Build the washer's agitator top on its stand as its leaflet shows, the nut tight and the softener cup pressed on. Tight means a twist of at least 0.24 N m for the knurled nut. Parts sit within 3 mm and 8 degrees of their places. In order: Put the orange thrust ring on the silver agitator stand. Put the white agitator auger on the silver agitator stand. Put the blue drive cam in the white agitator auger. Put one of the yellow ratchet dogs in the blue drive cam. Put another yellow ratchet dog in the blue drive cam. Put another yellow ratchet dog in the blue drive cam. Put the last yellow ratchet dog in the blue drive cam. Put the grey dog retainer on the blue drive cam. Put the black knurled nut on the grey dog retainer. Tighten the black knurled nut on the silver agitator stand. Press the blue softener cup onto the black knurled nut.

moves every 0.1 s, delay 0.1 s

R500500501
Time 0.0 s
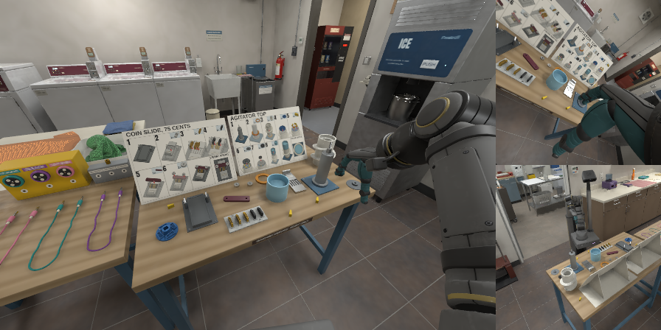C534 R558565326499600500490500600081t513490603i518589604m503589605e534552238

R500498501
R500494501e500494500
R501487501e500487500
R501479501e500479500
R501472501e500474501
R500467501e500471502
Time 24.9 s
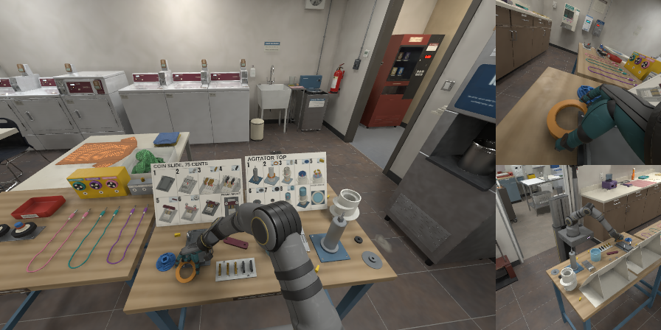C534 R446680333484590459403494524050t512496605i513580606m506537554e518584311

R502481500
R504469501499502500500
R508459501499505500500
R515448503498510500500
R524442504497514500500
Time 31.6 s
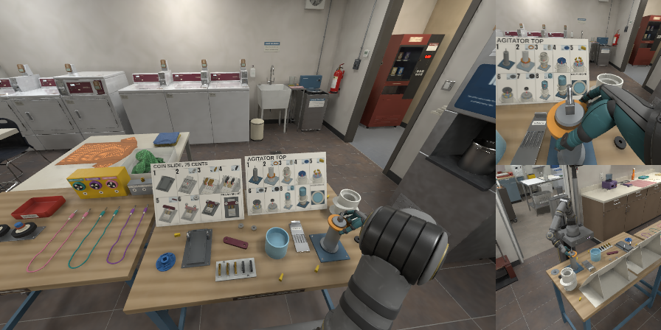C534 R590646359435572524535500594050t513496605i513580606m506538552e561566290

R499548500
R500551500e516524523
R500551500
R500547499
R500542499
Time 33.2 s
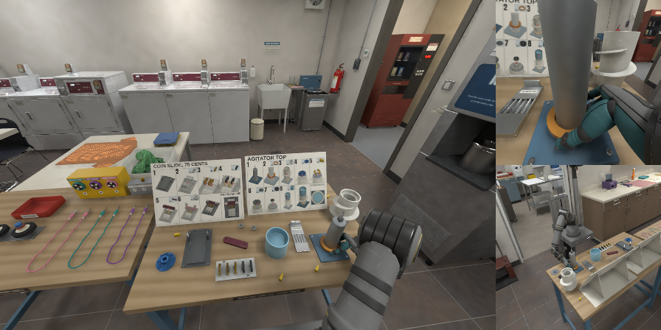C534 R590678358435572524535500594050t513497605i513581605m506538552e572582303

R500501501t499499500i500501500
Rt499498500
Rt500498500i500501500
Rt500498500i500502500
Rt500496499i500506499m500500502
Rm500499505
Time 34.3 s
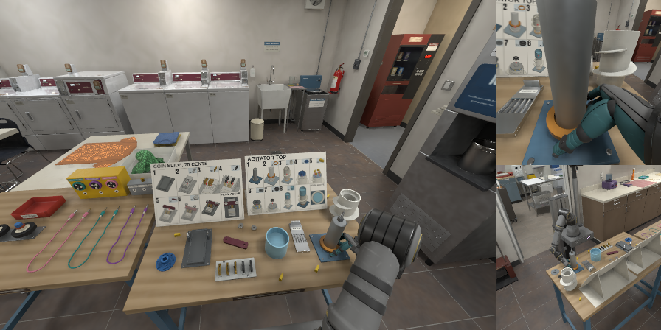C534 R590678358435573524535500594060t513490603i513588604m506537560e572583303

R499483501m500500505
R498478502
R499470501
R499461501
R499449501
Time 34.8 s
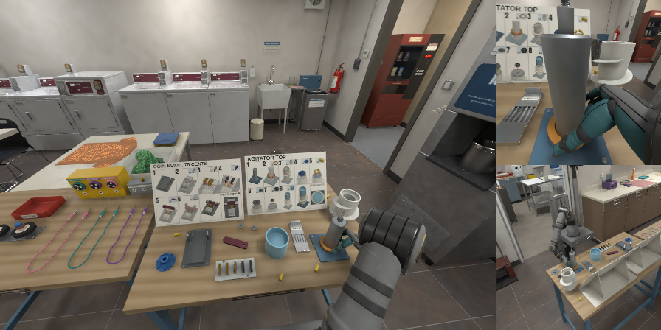C534 R589667360435572524535501594060t513490603i513588604m505538566e569575302

R499440501m500498499
R499432501
R500428500
R499426501m499499499
R499425502500500499500
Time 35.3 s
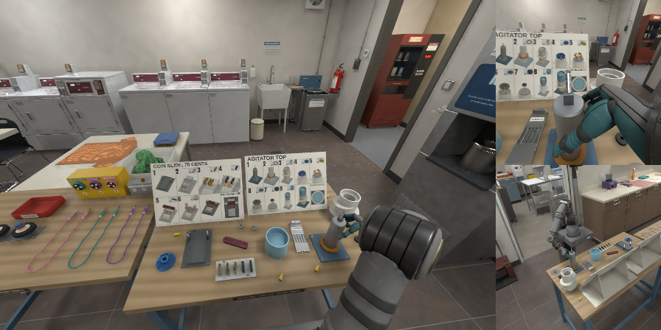C534 R589643360435572524535500594059t513490603i513588604m505536565e561564293

R503428507498501495500m500500498
R509434513496503490500m500501498
R516449525494504485500
R522466537492506481500m500501499
R528483547491506479500
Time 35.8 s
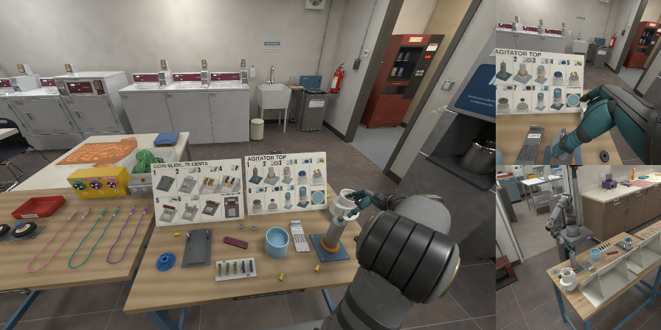C534 R593622363444580522538501593059t513490603i513588604m505536563e554561283

R532494553490506477500
R535503555490506477500
R535510555490506477500
R535517553490507477500
R532522550490506478500
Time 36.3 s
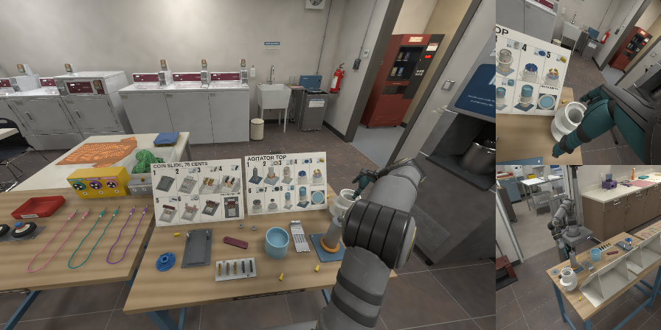C534 R607622383471595513545501589060t513490603i513588604m505537562e556568295

R527525543490506480500
R520526535492505483500
R514526524493504487500
R508524516495503490500
R504518508
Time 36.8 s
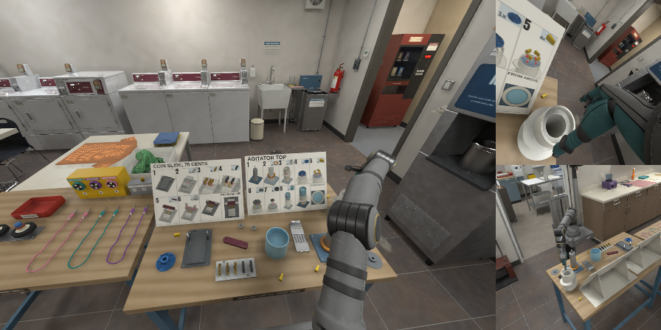C534 R617631396494600502552501586060t513490603i513588604m505537562e559583311

hold
R501504501499500498500
hold
R500500500
hold
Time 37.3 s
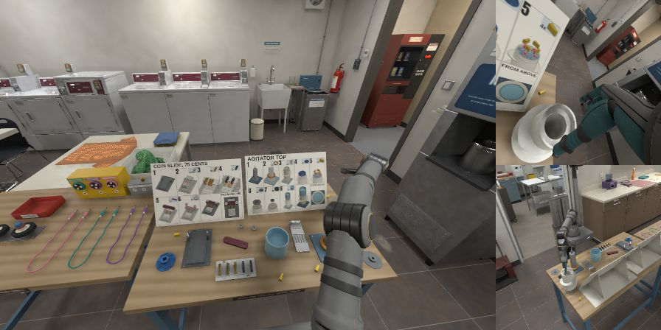C534 R618635398499600500552501585060t513490603i513588604m505537562e558586313

hold
Rt500499500i500503499m500500502
Rt500493497i501509496m500504512
Rt499486493i503515492m498526531
Rt500483489i504521487m498551532
Rt499486489i504516489m499562517
Ri503511491m500552498
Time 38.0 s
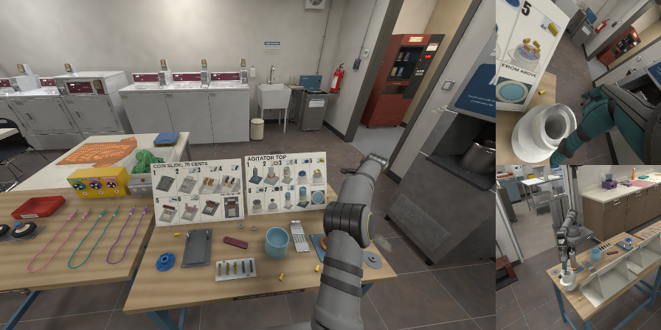C534 R618635398499600500552501585081t512477597i515600599m503558593e558586313

Ri501507492m501529492
Rt500498498i501506494
Rt501499499
Rt501501500i500493504m500499501
R500505500t501507505i500484511m500493506
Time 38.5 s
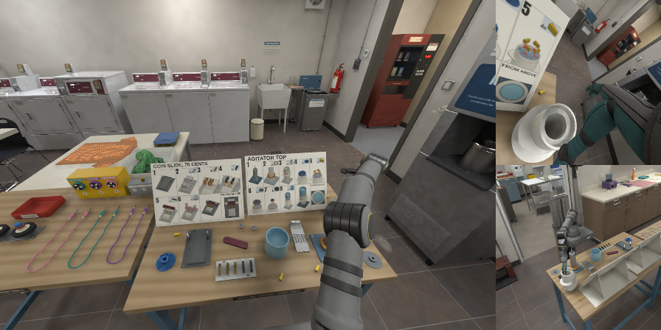C534 R618635398499600500552501585081t512469590i518612589m504610591e558586313

R499513501t501511509m500489509
R499520501t500510508i500494504m500489509
R499524501501500500500t500507505i500496502m500495503
R500524500t500504502m500496502
R500523499t500500501i500498501e497504504
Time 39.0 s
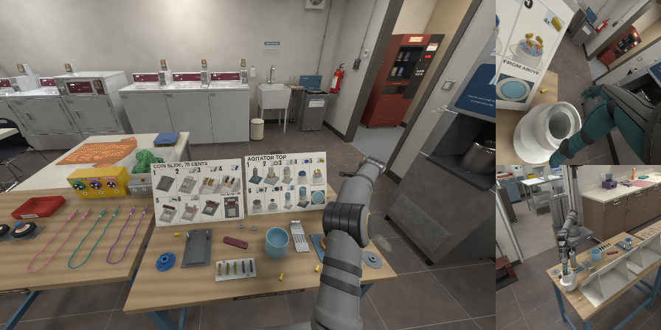C534 R618639398499600500552500585081t513480598i518598599m504599600e558586314

R500520499t500497497i500496502m500496502
R499517500t500496498i500500501m500499501
R499512500t500502501i500502499m500501500
Rt500505502i500499500m500499500
Rt500501500i500500499m499500500
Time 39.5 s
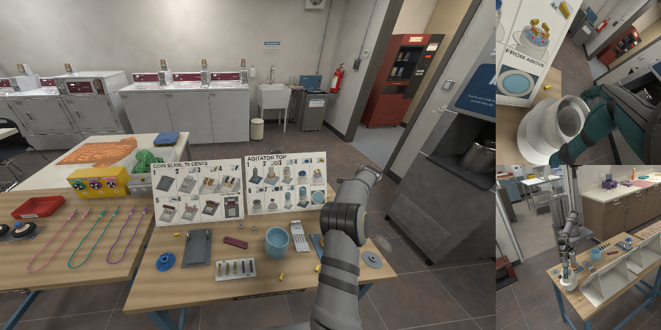C534 R618647398499600501552500585081t513479598i518596601m504596602e557588315

Rt500501500i500499500m500499500
Rt500504502i500497502m500498501
Rt500510504i500493503m500496501
Rt500499499i500502499m500500501
Rt500501501i500499501m500497502
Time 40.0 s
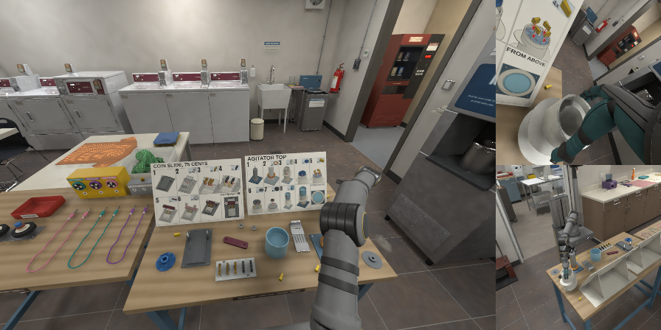C534 R618648398499600501552500585081t513486601i518592602m503594602e557588315

Ri500500501m500497502
Rt500501501m500495502
Rt500503502i500495503m500496502
Rt500504502m500496501
Rt500505502i500496501m500495500
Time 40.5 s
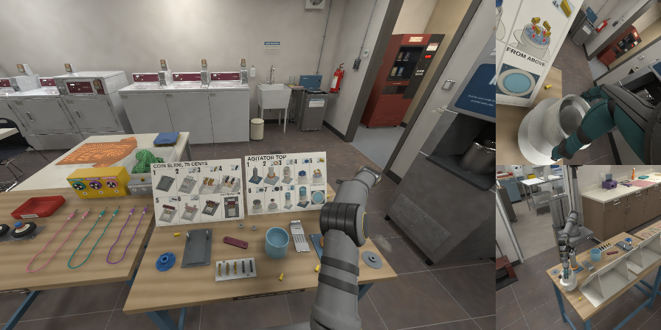C534 R618648398499600501552500585081t513487602i518591603m503589605e557588315

Rt500505502i500501500m500495500
Rt501500500i500502499m500495500
Rt500504501i500493502m500498500
Rt500516504i499484504m500495501
Rt500528504i499480503m500492500
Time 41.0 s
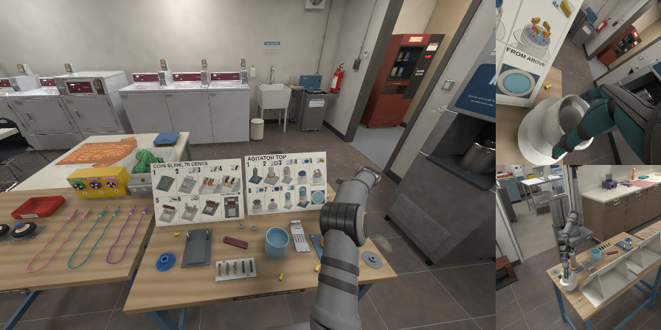C534 R618648398499600501552500585081t513488603i518588604m503585605e557588315

Rt500522504i500487502m500495500
Rt500515503i500492501m500498500
Rt500508502i500496501m501500500
hold
hold
hold
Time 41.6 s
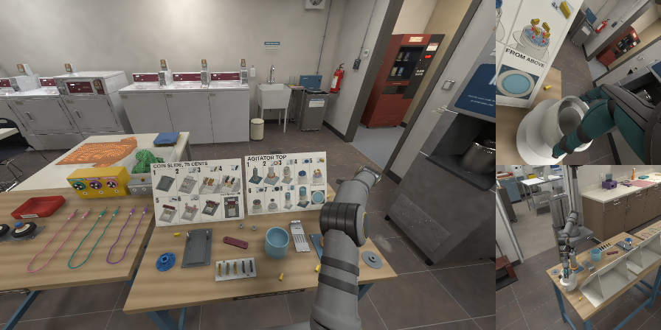C534 R618647398499600502552499585081t513489603i518586605m503584605e557587315

hold
hold
hold
hold
Ri499497500m499499500
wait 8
R501493499
R501483499
R500469498
R498457497t500509502i500498500
R494446493i500495500m500497500
R491438489t500504501i500496499m500496500
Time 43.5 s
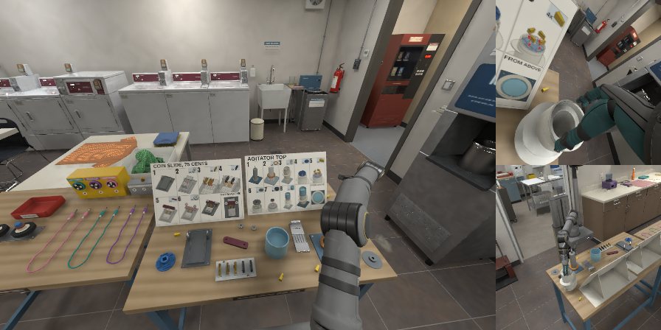C534 R618640397499600501552500585072t513497605i517580607m503583605e557586314

R500501500t500498499i501507498m500498500
Rt500500499i501506498m500495500
Ri501502499m500495500
Rt500502499m500495500
R500503500t500504500i500497500m500495500
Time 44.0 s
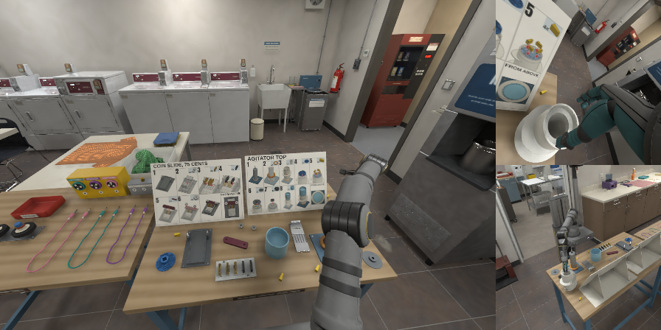C534 R617636397499600501552500585068t513499605i518581606m503577605e557584313

Rt500504500i500497499m500495500
R500500501t500495500i500504499m500509500
R500498500t500488499i500508500m500516500
R500495500t500483496i500516496m500521497
R500491500t500486495i500513495m500515496
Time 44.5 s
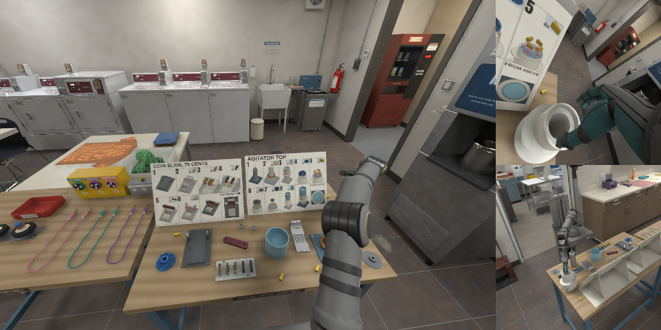C534 R617636397499600501552500585073t513496605i518583605m503581606e557585313

R500488500t500492496
R500487500i500506497
R500488500i500505497
Rt501499500
hold
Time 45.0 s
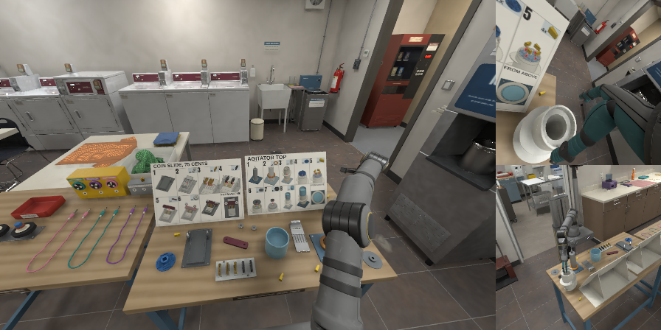C534 R617633397499600501552500585081t513483600i518593603m503596602e557584313

hold
R500499500t499500500
hold
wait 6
R501508501t500503502i500500499m500497502
R501517501
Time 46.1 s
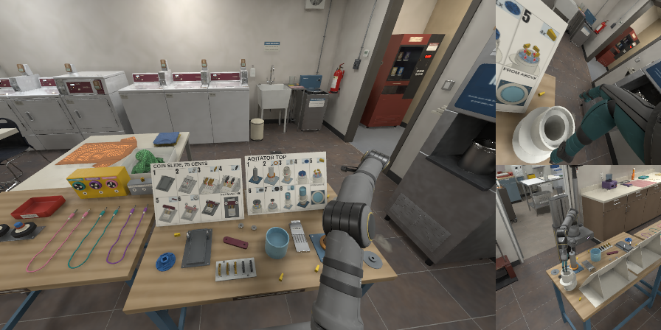C534 R617632397499600501552500585081t513483600i518593602m503596602e557584312

R502527501t500503501
R502531501i500502499
R502531501
R501528501
R501524501
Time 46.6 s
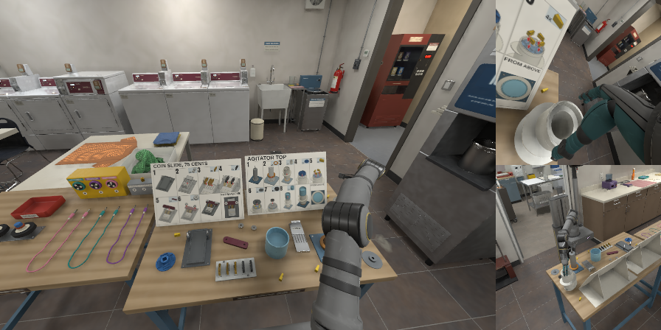C534 R618642398499600501552500585081t513486602i518590604m503593604e558586314

R500520500
R500514500
hold
hold
hold
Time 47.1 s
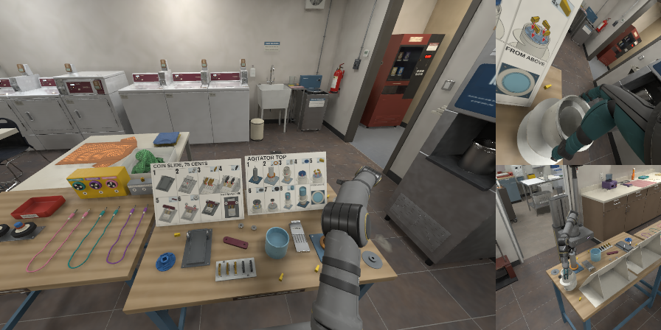C534 R618648398499600501552500585081t513486601i518590604m503593604e558587315

hold
Rt500502501i500496501m500497501
Rt500504502i500495501m500494501
Rt500504502i500499500
Rt501500500m500496501
Rt500506502i500498501m500497501
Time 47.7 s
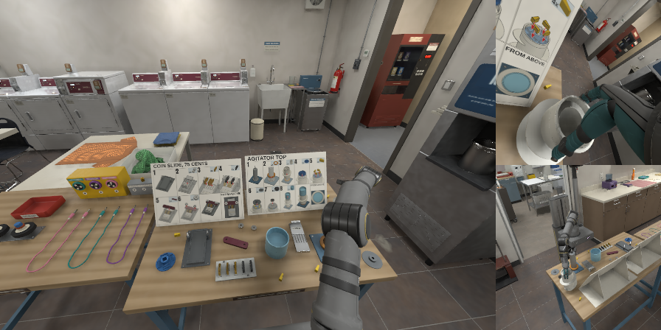C534 R618648398499600501552500585081t512486602i518587605m503588605e558587315

Rt500519504i500489502m500494501
Rt500531505i499482504m500490501
R500500500500500500500t500533503i499480503m500490500
Rt501525503i499484503m500493500
Rt501515502i500489502m501497500
Rt501509502i500492502m501498500
Ri499490502
Rt501521503i499484503m500494500
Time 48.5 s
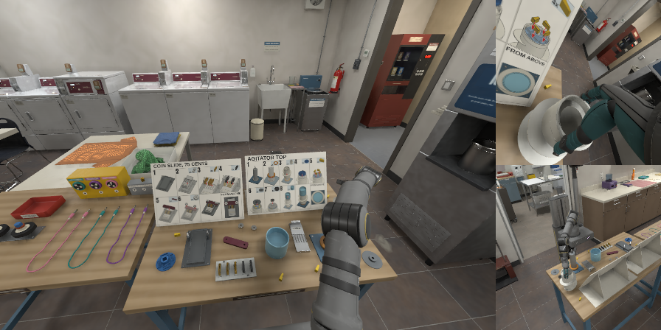C534 R618648398499600501552500585081t513491603i518585606m503584606e558587315

Rt501529503i499479503m500491500
R500501500
Rt501533503i499475501m500487500
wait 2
R500492500t501534503i499480501
R500482500
R500467499
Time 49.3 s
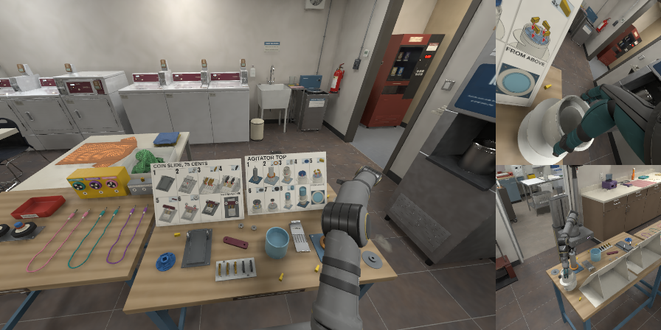C534 R618648398499600500552500585078t512491604i518581606m503583606e558587315

R498453496
R494442492
R490434488500499500500
R486431483
R482430478e484473481
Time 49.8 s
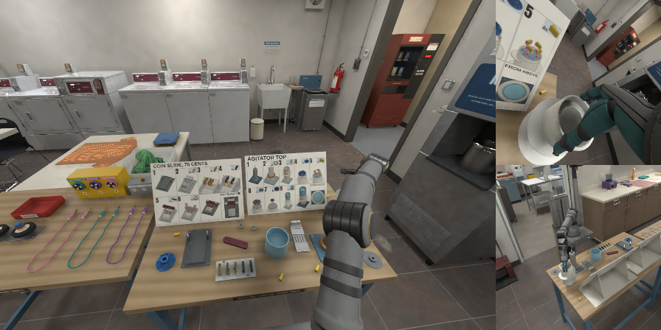C534 R615627397499600501552500586078t513492604i518582606m503583606e556578312

R478432474500499500500
R476434471500498500500
R474437468
R472439465
R470442461500499500500
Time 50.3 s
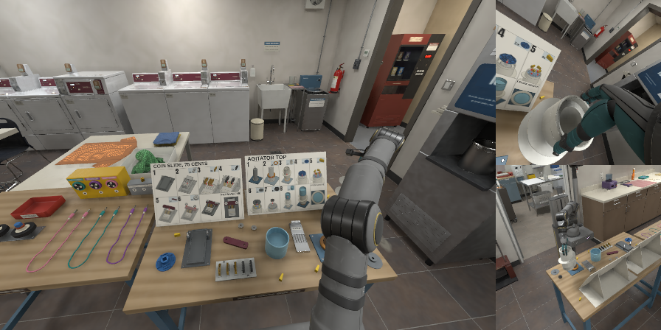C534 R609606387499600501550500586078t513492604i518582606m503583606e550571302

R467445458500498500500
R465451454
R463459452500498500500
R466478453t500532503i499478501m501487500
R470497458499498500500
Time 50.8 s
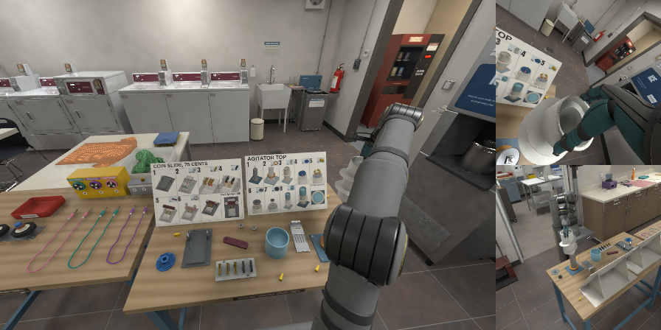C534 R596586371499600502549499587078t513492604i518582606m503583606e543560285

R479517471
R487528484499498500500
R494534494
R497534499
R499530500
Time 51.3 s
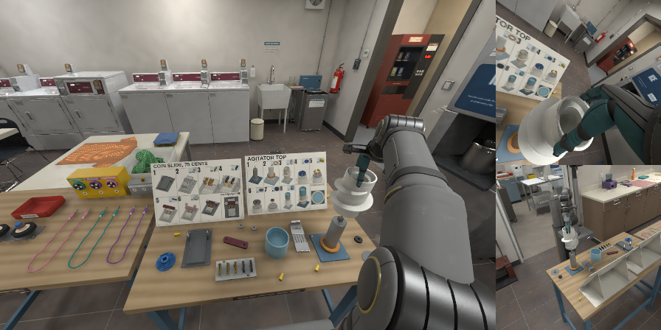C534 R588590360499600501547499588079t512491604i518582606m503583606e544556266

R499525501
R499516501
hold
hold
hold
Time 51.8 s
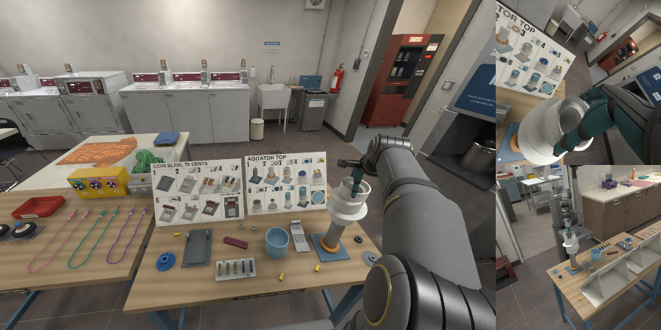C534 R588600359499600501547499588079t512491604i518582606m503583606e545556264

hold
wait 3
R501504501499500500500t501531503i498478501
R502509502498500500500
R502514503
R501515503498500500500
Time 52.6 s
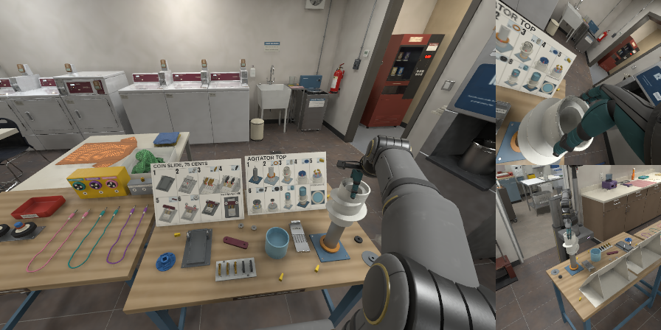C534 R588601360499600500547500588079t512491604i518582606m503583606e545556265

R500514501
R500514500
R500515500
R501519500
R500526500
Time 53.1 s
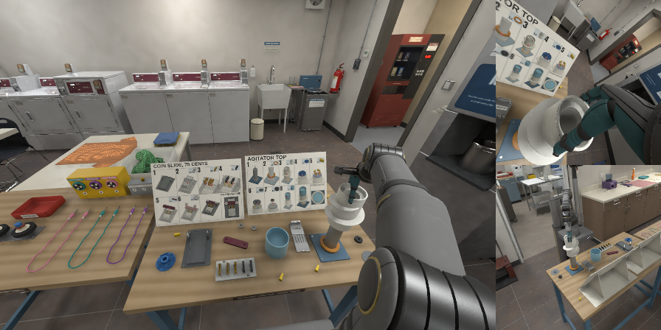C534 R588607360499600499547502588079t512491604i518582606m503583606e544556266

R500533500
R500541500
R500546500
R500547500
R501546500
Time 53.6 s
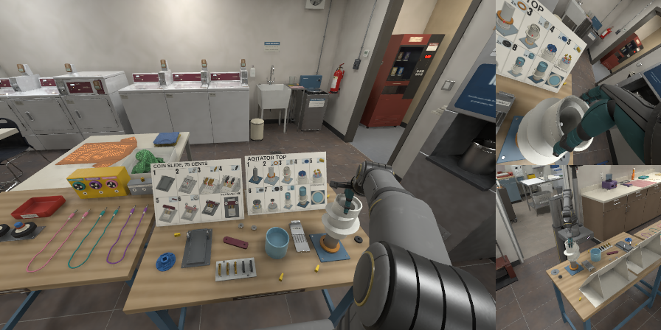C534 R588621360499600498547502588079t512491604i518582606m503583606e544557268

R501541500
R502535500
R502527500
R502520500
R501514500
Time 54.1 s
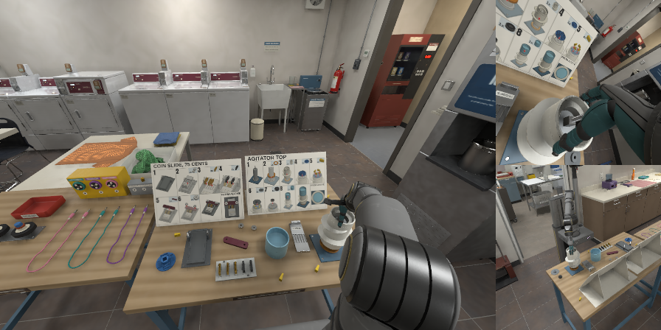C534 R589636360499600498547502588078t514491604i517582606m503583606e542557274

R501510500
R501506500t498530503m502487500
hold
hold
R501503500
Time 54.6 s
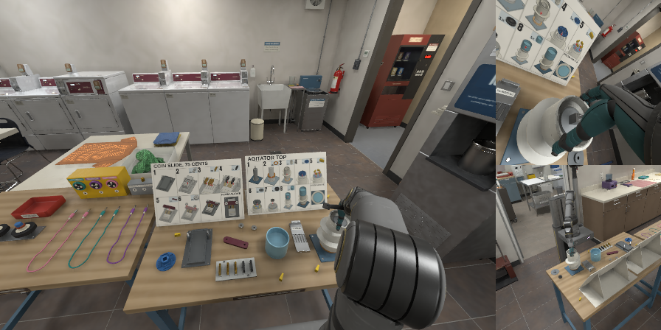C534 R589640360499600499547501588079t514491604i518581606m504582606e542558277

Rt497531503m501488499
hold
R501499501500500500500
hold
hold
Rt496531503
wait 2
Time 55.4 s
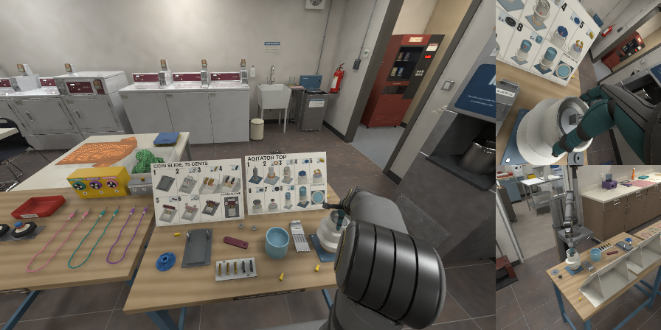C534 R589640360499600499547501588078t513490604i518581606m504582606e542558276

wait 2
Rt497529504i499480501m501489500
R501500500t498514503i499491501m501495500
Rt500501500i500501500m500501500
Rt501500500
Rt500499499i500502500m500502500
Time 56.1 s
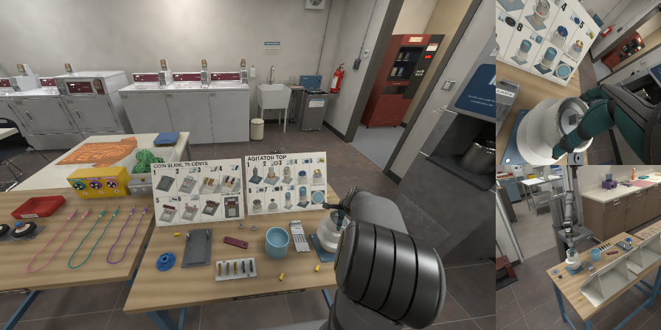C534 R589640360500600499547501588081t513488603i518581606m504582606e542558276

Rt500499499i500502500m500502500
Rt499497498i499503500m500503500
Rt498492496i499512495m500512497
Rt500494496i499513493m500511496
Rt500497498i500512493
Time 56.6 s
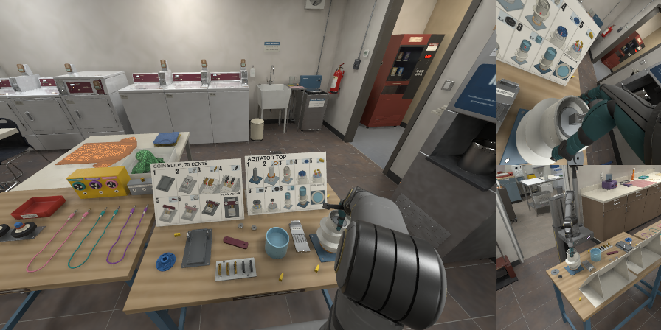C534 R589640360500600499547501588081t512485601i518588605m504588605e542558276

Rt501501500i500506496
R500497501t502501501i501503498
R500493500
R500486500
R500478500t499500500
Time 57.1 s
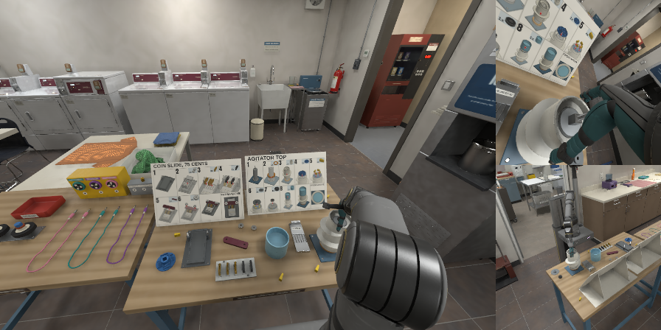C534 R589639360500600499547501588081t514482599i518594602m504596602e542558276

R500468500i500503498
R500457500i500503498
R492450500500497500500t499500500i500503498
R481447498500493500500
R463454497500488500500
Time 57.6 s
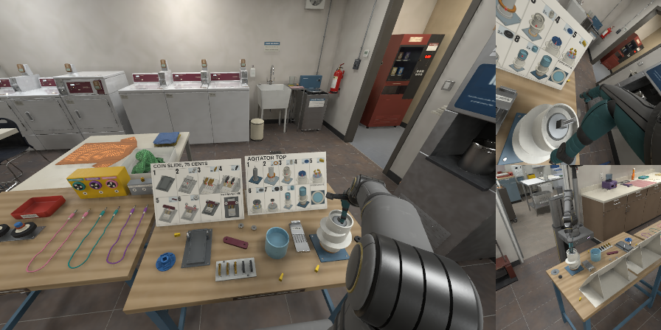C534 R588627360500600499547501589081t513483600i518594602m504596602e543557270

R445466495500486500500
R433479494499485501500
R427489494499485501500
R425497495499486501500
R423502496500486500500
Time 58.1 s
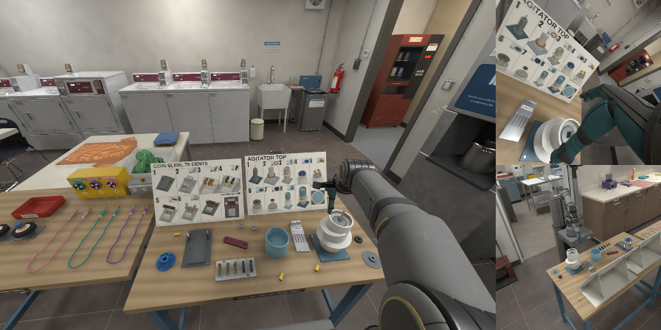C534 R568614358500600499531501595081t513483600i518594602m504596602e546557257

R422505495500487500500
R423507495500487500500
R424509494500487501500
R426511494500487501500
R426513493500488501500
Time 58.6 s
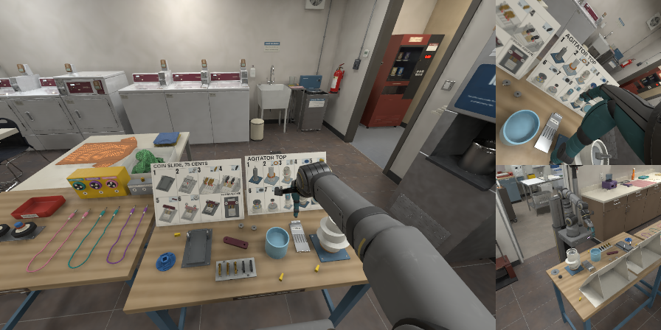C534 R539616356500600499513501599081t513483600i518594602m504596602e546557253

R426514492500488501500
R425516492500488501500
R425517492500488501500
R425518493500488501500
R425519493500488501500
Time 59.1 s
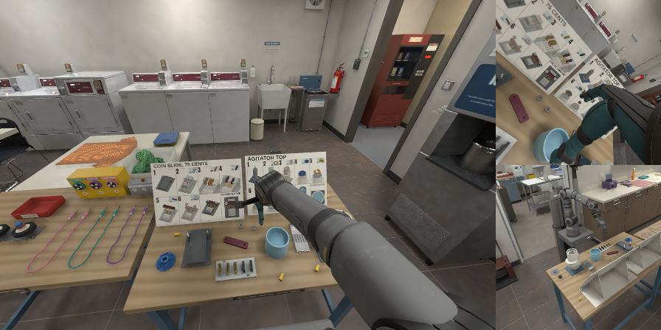C534 R510621353500600499497501600081t513483600i518594602m504596602e543556257

R425521493500488501500
R425522493500488501500
R426524492500488501500
R427524492500488501500
R429526491500488501500
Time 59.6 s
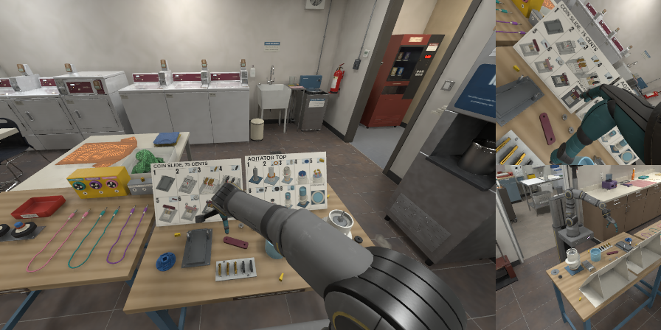C534 R481629350500600499482501598081t513483600i518594602m504596602e535556267

R430528491500488501500
R432530490500488501500
R432532490500488501500
R432534490500488501500e458521525
R433536491501488501500
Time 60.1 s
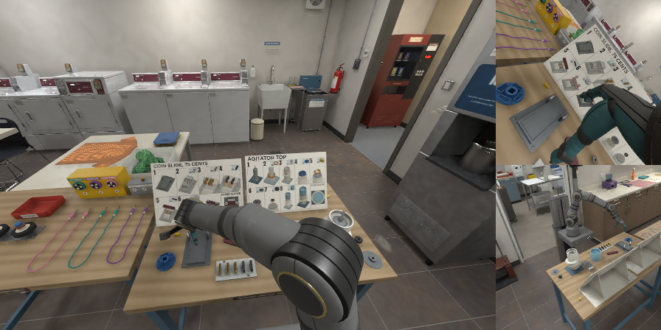C534 R454640346500600499466501594081t513483600i518594602m504596602e523561279

R437539492501487501500
R441541493501487501500
R450542494500488501500
R460543496500489501500
R472539498501491501500
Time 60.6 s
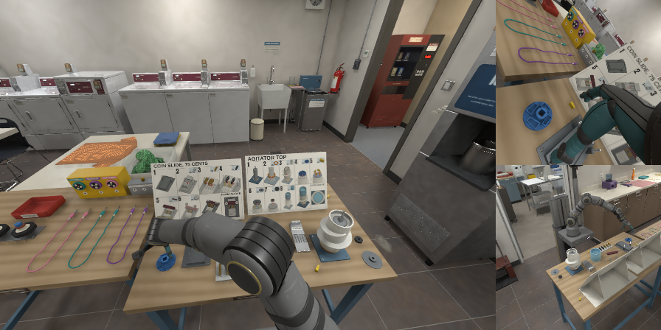C534 R429655343500600499451501587081t513483600i518594602m504596602e506572288

R482534499501493501500
R491524500
hold
R499505500500499500500
R500501500500499500500
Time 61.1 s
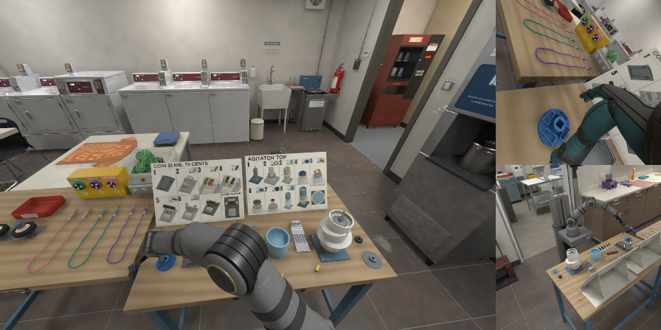C534 R421668342499600499444500583081t513483600i518594602m504596602e499579291

hold
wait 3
R502499501
hold
hold
hold
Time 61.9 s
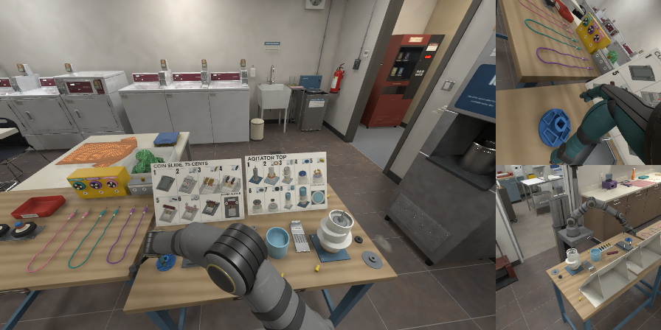C534 R421668342499600499443500582081t513483600i518594602m504596602e499580291

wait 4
R501507500t500505503i500490503m500494503
R501515501t500511505i500485503m500489503
R501523501t500512505i500486502m500488503
R501525502t500513502i500491499m500489501
R501524501t500510501i500491499m500489500
